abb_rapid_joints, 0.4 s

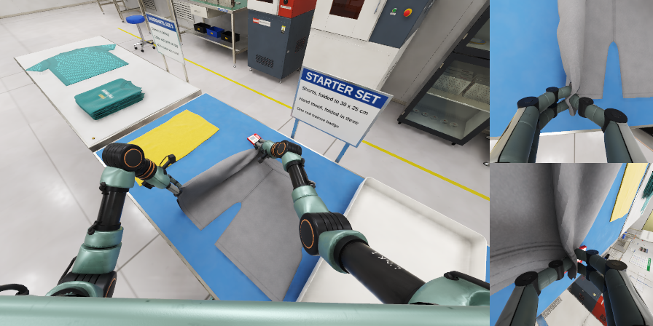R joints 34 -9 51 21 -43 -58, 740 -60 59, 66 39 -65, 35 60 72, 0, tips 0 -7 142, 12 11 146, -12 10 146. L joints 8 21 115 40 -109 65, 461 247 136, 14 -29 -95, -67 -73 12, 0, tips 0 5 142, 12 -7 145, -12 -9 145. Torso joints 759. Base. Head 1 51. Camera 130 3 714, 62 1 -78, 2 -100 0
T_ROB_R: MoveAbsJ [34.3,-9.1,51.3,20.8,-42.6,-58.0], vmax, fine, tool0;
T_ROB_R: g_MoveTo 0.1;
T_ROB_R: Set_thumb [0.0,-6.7,142.5];
T_ROB_R: Set_index [11.5,10.8,146.1];
T_ROB_R: Set_middle [-11.5,10.3,145.8];
T_ROB_L: MoveAbsJ [8.5,20.9,115.1,40.3,-109.4,65.5], vmax, fine, tool0;
T_ROB_L: g_MoveTo 0.0;
T_ROB_L: Set_thumb [0.0,5.2,141.7];
T_ROB_L: Set_index [11.5,-7.4,144.8];
T_ROB_L: Set_middle [-11.5,-9.4,145.4];
Set_torso [758.9];
Set_base [0.0,0.0,0.0];
Set_head [1.1,51.4];

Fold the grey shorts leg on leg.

T_ROB_R: MoveAbsJ [33.7,-8.8,52.8,21.4,-43.6,-57.9], vmax, fine, tool0;
T_ROB_R: g_MoveTo 0.0;
T_ROB_R: Set_thumb [0.0,7.8,135.3];
T_ROB_R: Set_index [11.5,-5.2,139.0];
T_ROB_R: Set_middle [-11.5,-4.2,139.2];
T_ROB_L: MoveAbsJ [6.2,23.1,120.5,45.8,-108.0,71.7], vmax, fine, tool0;
T_ROB_L: Set_thumb [0.0,-7.1,135.3];
T_ROB_L: Set_index [11.5,5.6,138.8];
T_ROB_L: Set_middle [-11.5,5.4,138.4];
Set_base [-0.1,-0.2,0.0];
